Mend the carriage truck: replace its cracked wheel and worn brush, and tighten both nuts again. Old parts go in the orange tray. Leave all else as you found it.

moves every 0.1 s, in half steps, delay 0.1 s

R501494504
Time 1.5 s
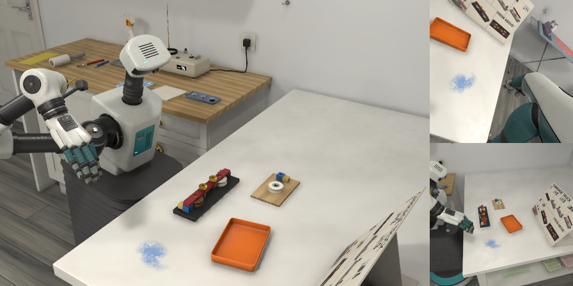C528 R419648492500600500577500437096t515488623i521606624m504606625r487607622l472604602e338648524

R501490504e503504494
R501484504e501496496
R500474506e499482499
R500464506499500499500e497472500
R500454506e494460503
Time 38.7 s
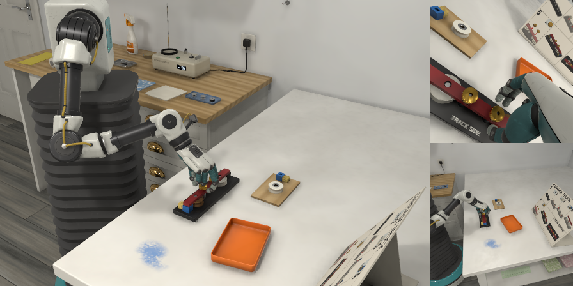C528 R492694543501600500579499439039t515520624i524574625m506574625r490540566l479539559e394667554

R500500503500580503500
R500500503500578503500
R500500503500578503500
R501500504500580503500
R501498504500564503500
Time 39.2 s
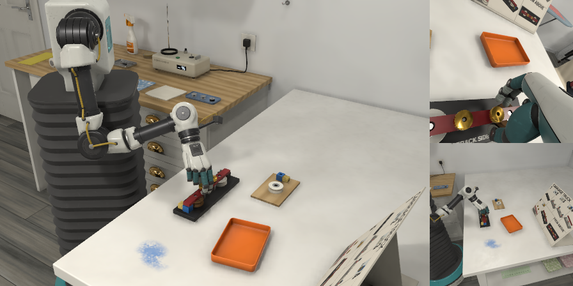C528 R491694543501600501525500403039t515520624i524574625m506574625r490540566l479539559e409672573

R500498506500536503500
hold
hold
R499496501
Rt500505500i500495500m500495500
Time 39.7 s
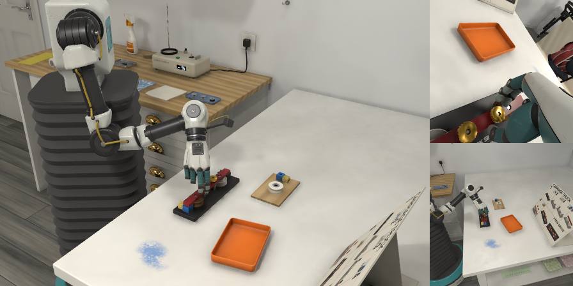C528 R491695543500600500510500400039t515520624i524574625m506574625r490540566l479539559e413672576

hold
Ri500495500m500495500
Rt500504500i500495500m500495500
Rt500504500i500495500m500495500
Rt500504500i500495500m500495500
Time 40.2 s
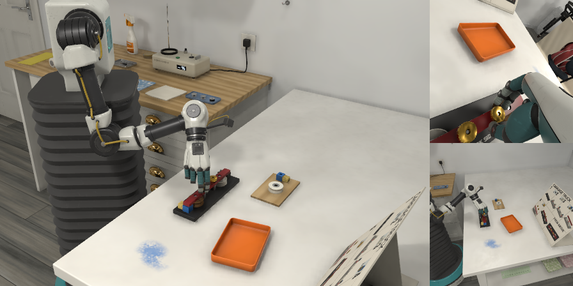C528 R492694543500600501510501401024t515526624i524566625m506565625r490540566l479539559e413672576

Rt500499500i500495500m500495500
Ri500495500m500495500
R500498503500498500500t500502500i500499500m501500500
R500498503500484500500t500510498i499496498m500497498r500500499l500500499
R500498503500470500500t501518495i499493497m500493496r500500497l501500498
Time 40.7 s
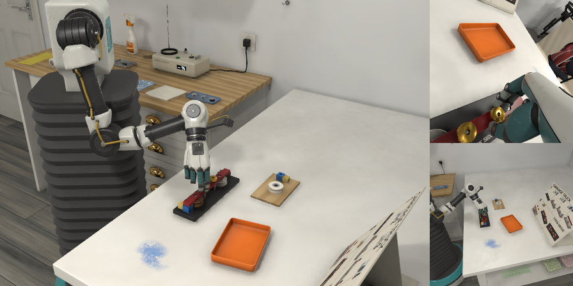C528 R492694543500600501513501401020t515527625i524562625m506562625r490540566l479539559e413672576

R499498501499460499500t502522493i498490496m499490495l501500497
R499496501499456499500r500500497
R499496501500456500500i498490497r500500497l501500497
R499496501500458500500t501520494m500491497r500500497
R500496503500458500500r500500497l500500498
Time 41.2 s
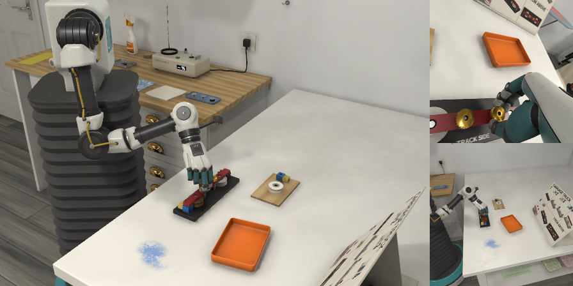C528 R492695543500600500546500411018t516529624i523562625m506561624r490540561l480539555e404672570

R500498503500456500500r500500497l500500498
R500498503500456500500
R499498501500456500500
R499498501500458500500t500520493i499489496r500501498l500501499
R500498503500458500500
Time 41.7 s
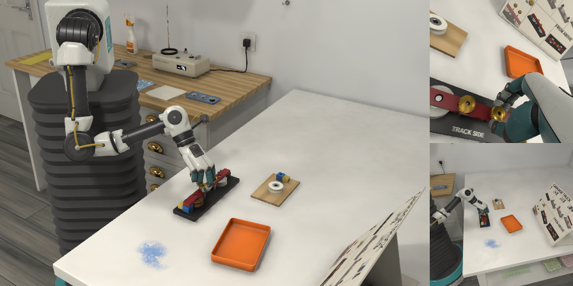C528 R492695543500600500575500433018t516529624i524562625m506561625r490540558l479539552e396668558

R500498503500458500500
R500498503501456499500
R499498501501456499500t500520494r499501499l500501499
R499498501500458500500
R499498501500458500500
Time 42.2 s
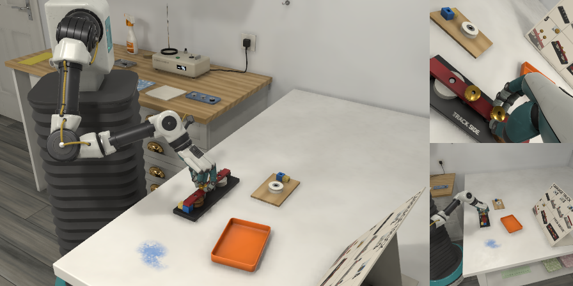C528 R492695543500600500593500464017t516529624i524562625m506561625r490541557l479541551e390660543

R499498501500458500500r500502499l500501500
R499498501500456500500
R500498500501458501500
R500498500501458501500
R500496500500458500500
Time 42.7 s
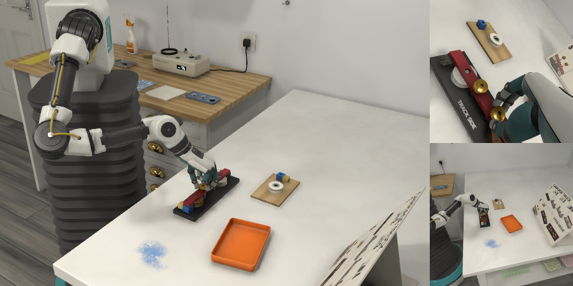C528 R492694543500600500600500499017t515529624i524562625m506561625r490543556l478542551e388646528

R500496500500456500500
R500496500500456500500
R500496500500458500500
R500498500500458500500
R500498500500458500500
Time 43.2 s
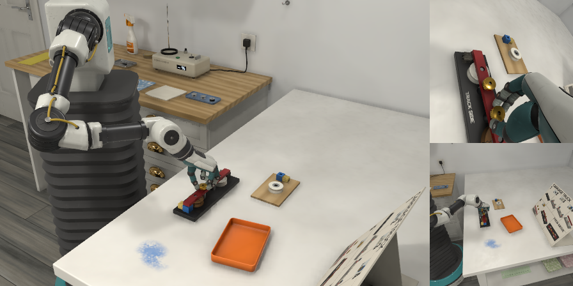C528 R492694543500600500594500534017t515530624i524562625m506562625r490543556l478542551e391633518

R500496500500456500500
R500498500500458500500
R500498500500458500500
R499498501500456500500
R499496501500456500500
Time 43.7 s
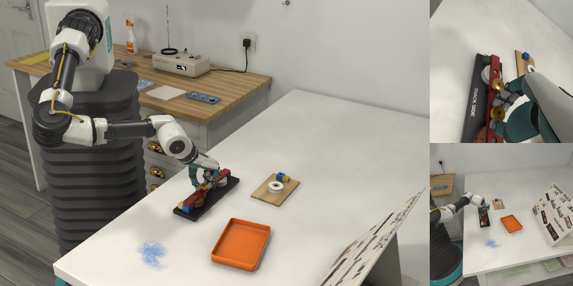C528 R492694543500600500576500565017t515530624i524562625m506562625r490543556l478542551e397630516

R499496501500456500500
R500496500499458501500
R500496500499458501500
R500496500499458501500
R500496500500458500500
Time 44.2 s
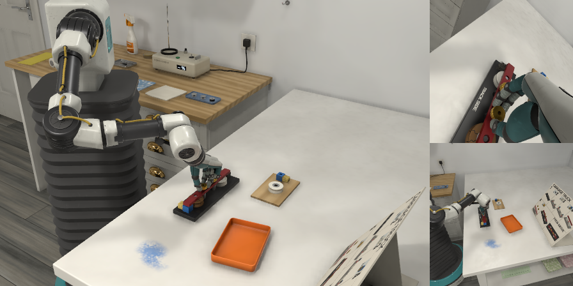C528 R492694543500600500549500587017t515530624i524562625m506562625r490543556l478542551e403636520

R500494500500458500500
R500494500500458500500
R500494500499458501500t502519494m500489495
R499492501499458501500
R499492501499458501500
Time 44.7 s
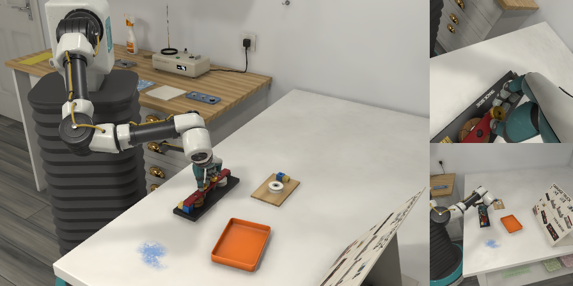C528 R492694543500600500515500599017t515530624i524562625m506562625r490543556l478542551e412643526

R499492501500458500500
R499492501500462500500
R499492501499474501500
hold
hold
